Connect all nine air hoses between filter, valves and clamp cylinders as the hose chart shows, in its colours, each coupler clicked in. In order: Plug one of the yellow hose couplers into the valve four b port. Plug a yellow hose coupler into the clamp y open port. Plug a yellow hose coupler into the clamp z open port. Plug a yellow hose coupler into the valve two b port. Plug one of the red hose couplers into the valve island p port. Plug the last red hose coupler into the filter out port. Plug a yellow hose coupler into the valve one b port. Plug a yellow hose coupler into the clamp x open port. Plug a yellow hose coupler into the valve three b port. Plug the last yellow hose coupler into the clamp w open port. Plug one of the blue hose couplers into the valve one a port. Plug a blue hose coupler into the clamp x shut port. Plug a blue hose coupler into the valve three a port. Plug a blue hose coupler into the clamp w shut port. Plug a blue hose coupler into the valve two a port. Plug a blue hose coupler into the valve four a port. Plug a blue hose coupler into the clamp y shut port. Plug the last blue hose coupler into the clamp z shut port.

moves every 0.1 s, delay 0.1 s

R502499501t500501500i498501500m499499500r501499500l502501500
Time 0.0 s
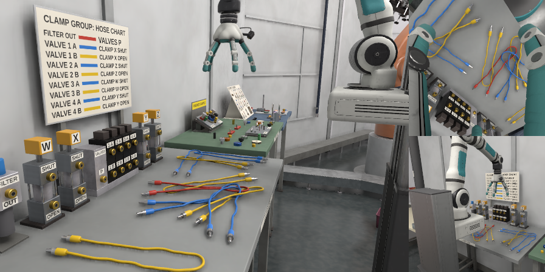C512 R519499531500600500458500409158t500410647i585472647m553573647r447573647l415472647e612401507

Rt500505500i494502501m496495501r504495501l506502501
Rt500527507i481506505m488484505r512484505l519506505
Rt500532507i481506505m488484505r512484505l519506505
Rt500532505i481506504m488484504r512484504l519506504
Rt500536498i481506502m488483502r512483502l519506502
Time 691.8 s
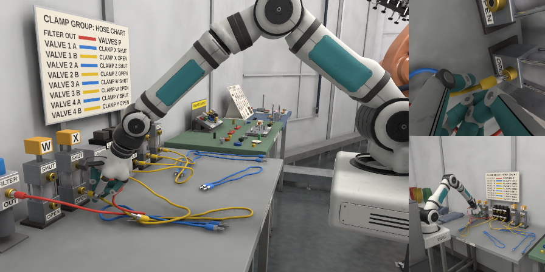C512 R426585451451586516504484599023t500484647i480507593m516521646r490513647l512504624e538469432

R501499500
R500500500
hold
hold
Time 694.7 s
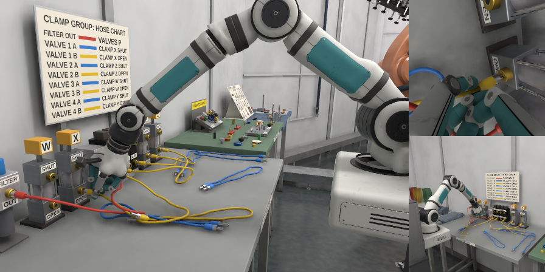C512 R424584453455588514500485599015t500489648i480507593m516521646r494507646l512504624e536471433

hold
hold
hold
R498498502
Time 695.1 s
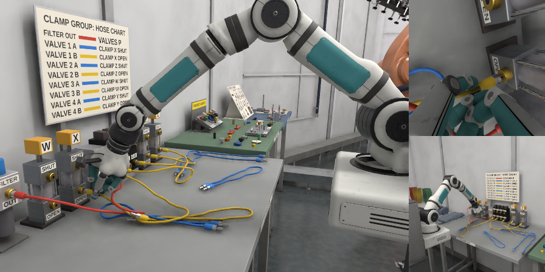C512 R424584453455588514500485599015t500489648i480507593m516521646r494507646l512504624e536471433

R497498502
R497498502
R496498502
R496498503r504497499
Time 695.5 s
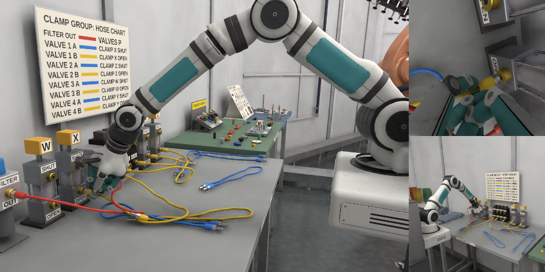C512 R423584453455588514500485599015t500489648i480507593m516521646r493506646l512504624e536472433

R496498503t500510493r507497498
R496497503t500512492r511495496
R496497503t500514491r514494494
R496496502t500516489r515493492
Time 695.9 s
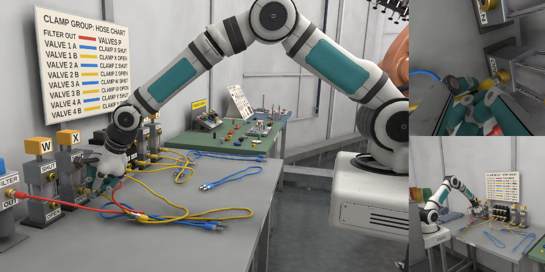C512 R423584453455588513500485599013t500492646i480507593m516521646r494507648l512504624e535473434

Rt500517488r516491489
Rt500516489r516492490
R496495503
hold
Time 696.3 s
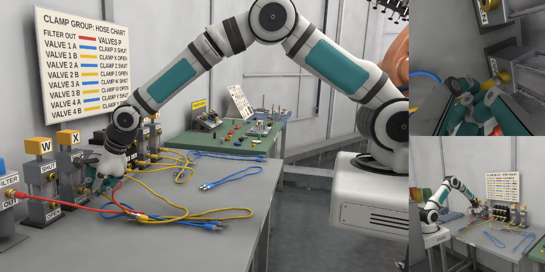C512 R423584453455588514500485599012t500493645i480507593m516522646r495507647l512504624e535473433

R497495503
R499496502
R500496502
R501496501
hold
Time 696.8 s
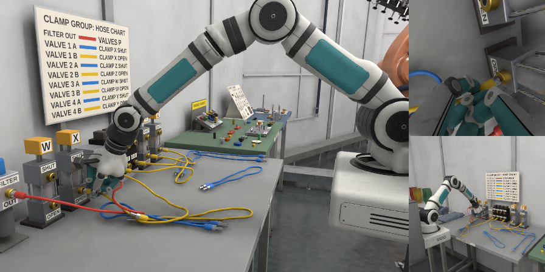C512 R423585453455588514500485599012t500494645i480507593m516522647r496508647l512504624e536472433

hold
R500496502
hold
Rt500491502r495507501
Rt500485503m499498500r494506501
Rt500485503m498497500r493506501
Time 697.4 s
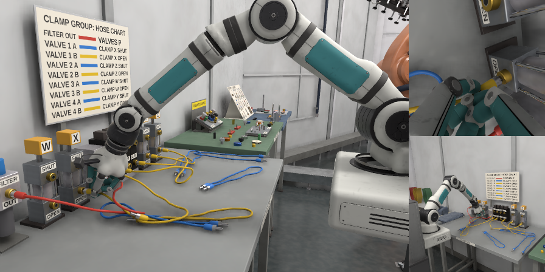C512 R423585453455588514500485599013t500494644i480507593m516522647r496509647l512504624e536472433

Rt500485502m499499500r494506500
Rt500499499r498501499
Rt500506498m501501500r501499499
Rt500509498
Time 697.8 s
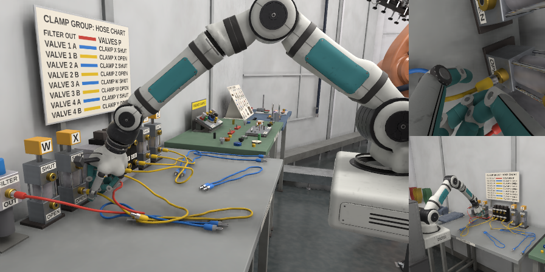C512 R423584453454588514500485599028t500478647i480507593m515520647r489515647l512504624e536472433

Rt500505500
Rt500501501
Rt500499501
hold
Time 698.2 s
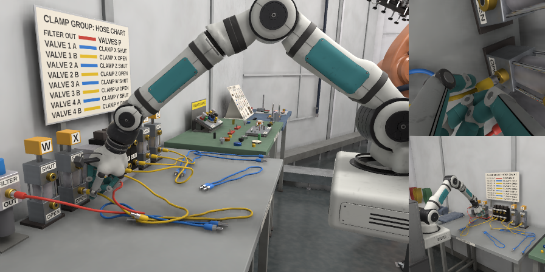C512 R423584453454588514500485599023t500485646i480507593m516521647r490514647l512504624e536472433

hold
hold
hold
hold
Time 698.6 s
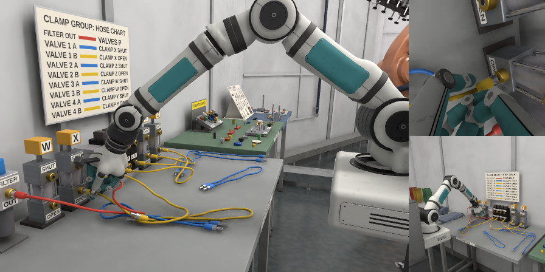C512 R423584453454588514500485599023t500484647i480507593m516521647r491513647l512504624e536472433

hold
hold
hold
hold
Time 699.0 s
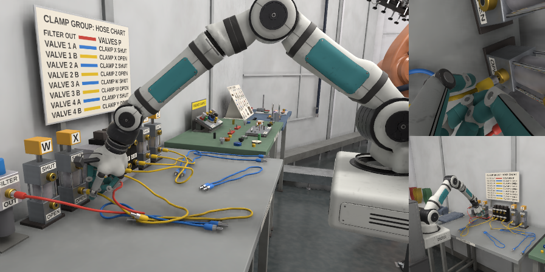C512 R423584453454588514500485599023t500484647i480507593m516521647r491513647l512504624e536472433

hold
hold
hold
hold
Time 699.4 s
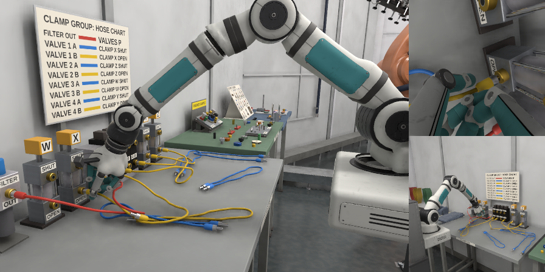C512 R423584453454588514500485599023t500484647i480507593m516521647r491513647l512504624e536472433

hold
R502498500
R504497500
R505497500499501501500
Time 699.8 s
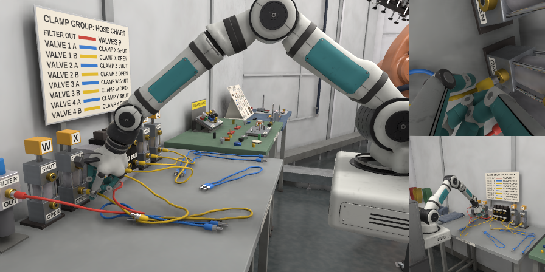C512 R423584453454588514500485599023t500484647i480507593m516521647r491513647l512504624e536471433

R505498500
R504498500500501500500
R503497500500501500500
hold
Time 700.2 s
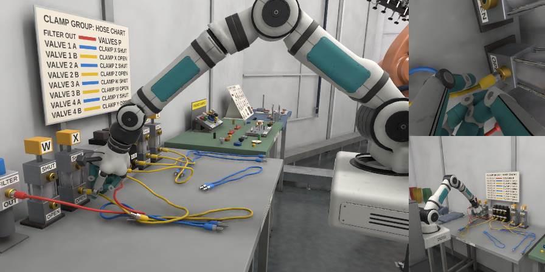C512 R425583453454588514502485599023t500484647i480507593m516521647r491513647l512504624e537470433

hold
R502499500
hold
hold
hold
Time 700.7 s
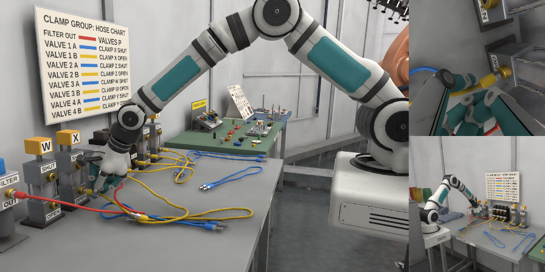C512 R425583453454588514502486599023t500484647i480507593m516521647r491513647l512504624e537470433

hold
hold
hold
hold
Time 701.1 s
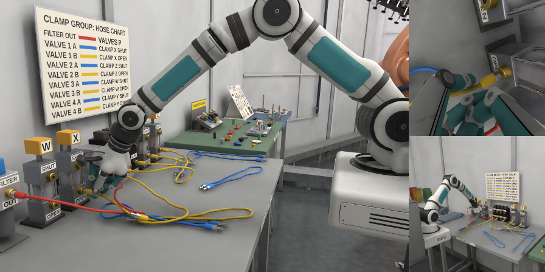C512 R425583453454588514502486599023t500484647i480507593m516521647r491513647l512504624e537470433

hold
Rt500508500r505493499
hold
Rr505492498
hold
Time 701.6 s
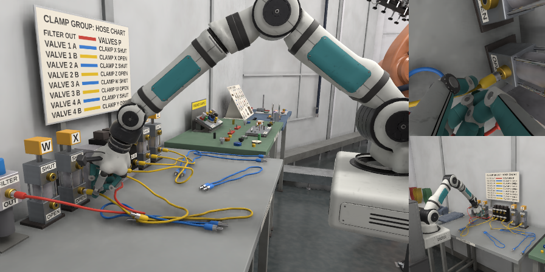C512 R425583453454588514502486599015t500489648i480507593m516521647r494508647l512504624e537470433

hold
hold
hold
Rt500505498
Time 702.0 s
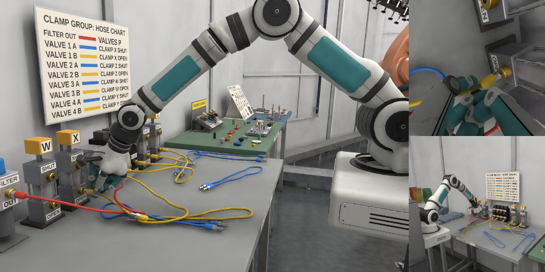C512 R425583453454588514502486599015t500488648i480507593m516521647r495507647l512504624e537470433

Rt500505497r502498499
hold
Rt500505497
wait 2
R500498501
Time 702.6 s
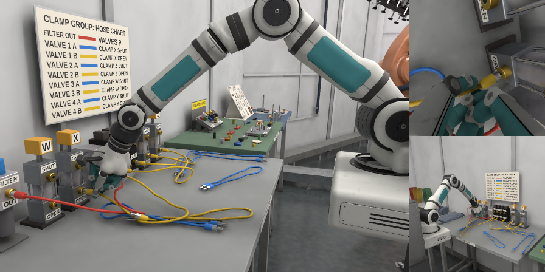C512 R425583453454588514502486599015t500489648i480507593m516521647r495507647l512504624e537470433

R499498502
R498498502
R497498502
R496498502
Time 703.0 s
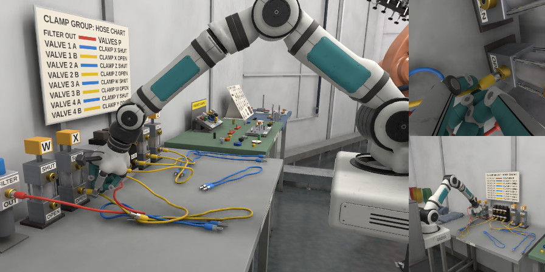C512 R424583453454588514502486599015t500489648i480507593m516521647r494506647l512504624e537471433

R496498502
R496498502
R496498503t500507495
R496498503t500510493
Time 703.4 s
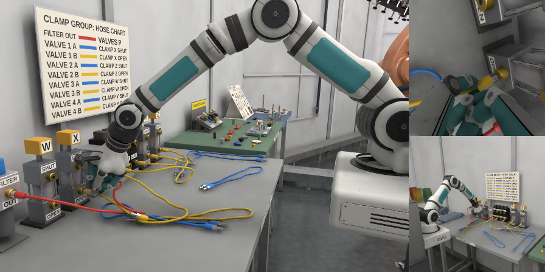C512 R423583453454588514502486599015t500489648i480507593m516521647r492505646l512504624e536471433

Rt500513492
Rt500517490
Rt500520487
Rt500522486
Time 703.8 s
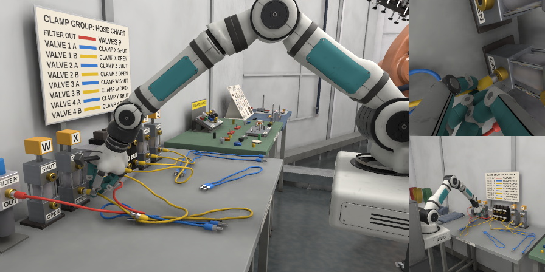C512 R423583453455588514502486599015t500490647i480507593m516521647r492506646l512504624e536472433

Rt500523485
Rt500523485
Rt500520488
R496497503t500516490
R495497503t500511493
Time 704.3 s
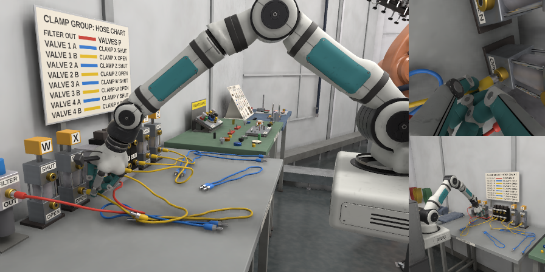C512 R423583453455588514502486599014t500491648i480507593m516521647r492507647l512504624e536472433

R494498503t500506496
R493497504t500502498
R493497504t500498499
R494498504t500497499r509499497
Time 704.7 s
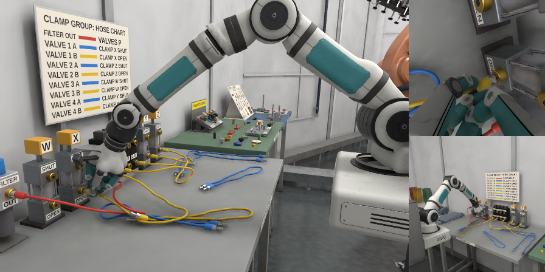C512 R422583454455588514502486599017t500488648i480507593m516521647r489506647l512504624e535472434

R494498504r515498495
R495498503t500504497r519496492
Rt500512494r519495492
Rt500519490r519495491
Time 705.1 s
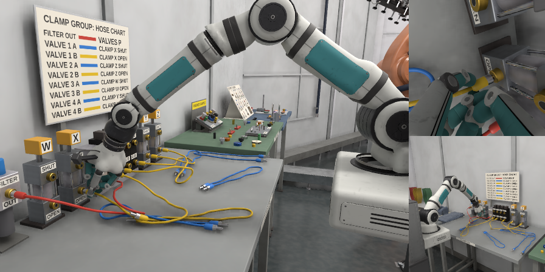C512 R422583454455588514502486599018t500485648i480507593m516521647r491506647l512504624e535473434

Rt500525486r520494490
hold
hold
hold
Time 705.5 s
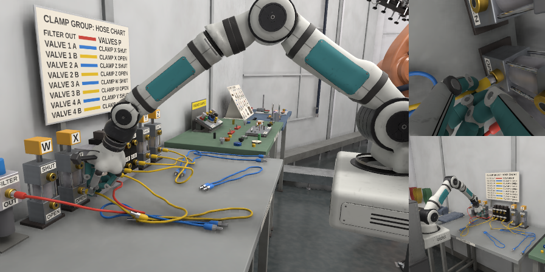C512 R421583454455588514502486599016t500491647i480507593m516521647r493510648l512504624e535473434

hold
R498498502
R499498502
R500498501
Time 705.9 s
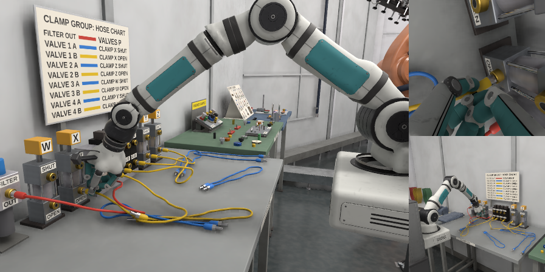C512 R422583454455588514502486599015t500493646i480507593m516521647r494511648l512504624e535473434

R501497501
R502497501
R503497501
R504497501
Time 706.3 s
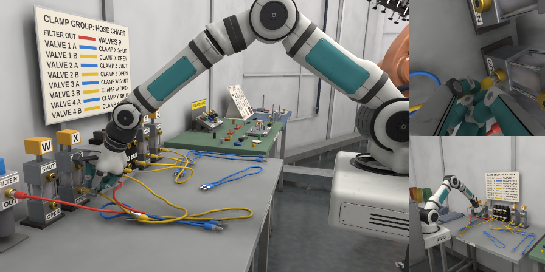C512 R422583453454588514502486599013t500495644i480507593m516521647r497513648l512504624e536472433

R505497501t500501498r514487490
Rt500496500r511489492
Rt500492501r508491493
Rt500501498r505494495
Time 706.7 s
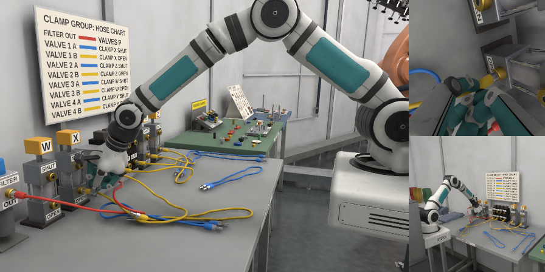C512 R423582454454588514502486599014t500490646i480507593m516521647r503508645l512504624e537471433

Rt500507496r502496497
hold
Rt500505498
hold
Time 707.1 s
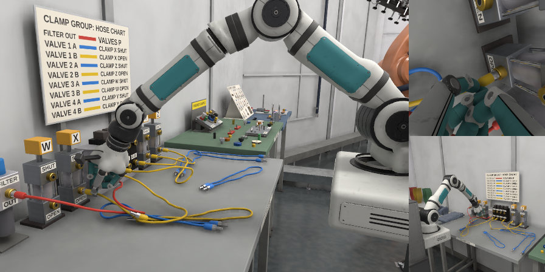C512 R424582453454588514502486599012t500493644i480507593m516521647r505507643l512504624e537471433

R500500500t500503499
Rt500503499
Rt500502500
hold
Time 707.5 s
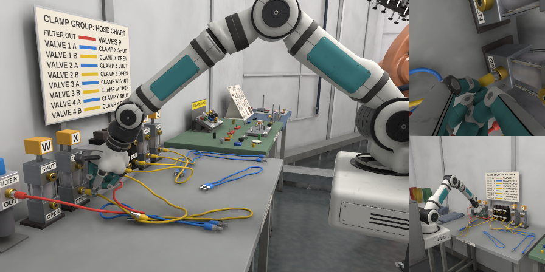C512 R423582453454588514502486599011t500493645i480507593m516521647r504507643l512504624e537471433

Rt500501500
Rt500492501r495507501
hold
R501500501t500494500r494506501
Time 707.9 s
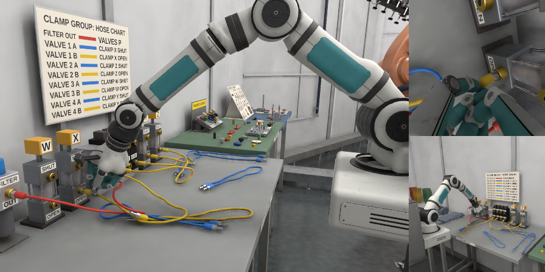C512 R423583453454588514502486599016t500488645i480507593m516521647r502511644l512504624e537471433

Rt500499499r491505503
Rt500500499r492502503
Rr493500502
hold
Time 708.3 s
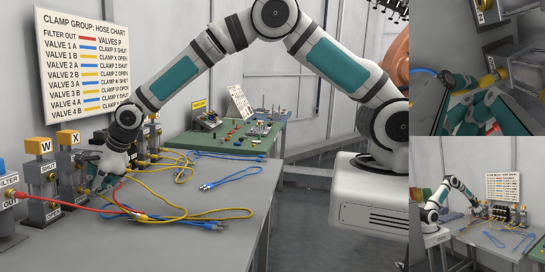C512 R423583453454588514502486599020t500487644i480507593m516521647r493514646l512504624e537471433

hold
Rt500499501
hold
Rt500498501
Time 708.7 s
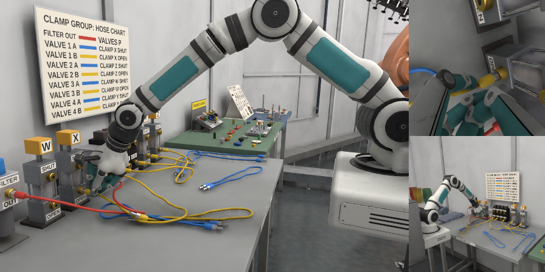C512 R423583453454588514502486599021t500486645i480507593m516521647r491513647l512504624e537471433

Rt500498501
hold
Rt500499501
hold
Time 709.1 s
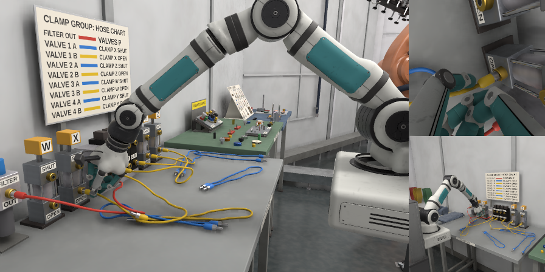C512 R423583453454588514502486599023t500484646i480507593m516521647r491513647l512504624e537471433

R502498501
hold
hold
hold
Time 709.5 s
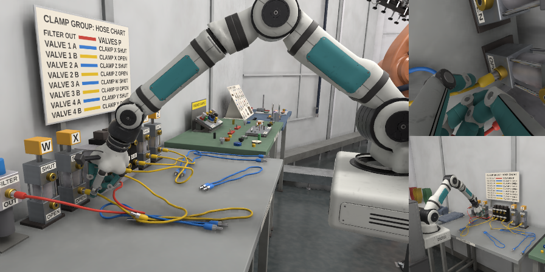C512 R424583453454588514502486599023t500484647i480507593m516521647r491513647l512504624e537471433

hold
hold
R501497500
R502495500
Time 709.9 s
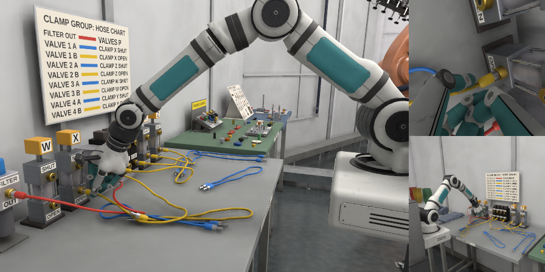C512 R423582453454588514502486599023t500484647i480507593m516521647r491513647l512504624e537471433

R503491500
R504488499
R505486499
R506486499
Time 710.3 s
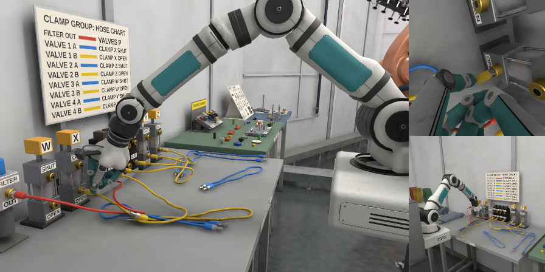C512 R425578453454588514502486599023t500484647i480507593m516521647r491513647l512504624e539468433

R507484498
R510483497
R513480496
R517479496
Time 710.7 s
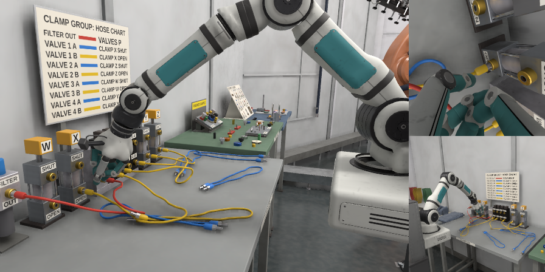C512 R428571451454588514502486599023t500484647i480507593m516521647r491513647l512504624e544463432

R521481496
R525485496500500499500
R530490498500499498500
R535493499499499497500
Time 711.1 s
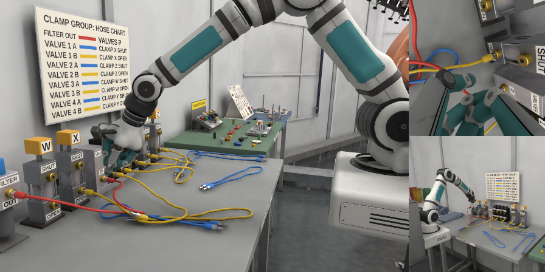C512 R439564450455588514501485599023t500484647i480507593m516521647r491513647l512504624e554455430

R538495500499499497500
R538495500499499497500
R536495500499499496500
R533496500499498497500
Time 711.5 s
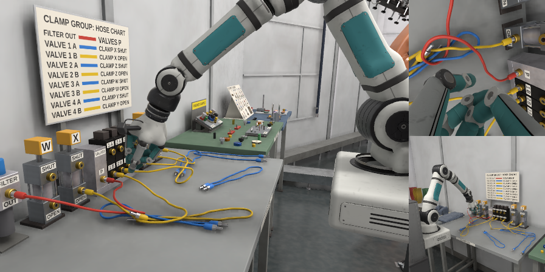C512 R455563449458590512499487599023t500484647i480507593m516521647r491513647l512504624e565449430

R526497500499499498500
R517498500500500498500
R508499500
hold
